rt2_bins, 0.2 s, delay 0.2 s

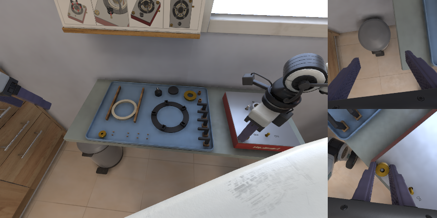R 267 -369 77, 0 0 -100, 29 -96 0, 27. L 590 286 144, 28 -13 -95, -44 -90 0, 93. Base. Head -20 52. Camera 141 -26 520, 58 -21 -79, -34 -94 0

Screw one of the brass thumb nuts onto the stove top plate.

0 128 128 126 128 128 128 211 128 128 128 128 128 128 69 128 128 128 128 128
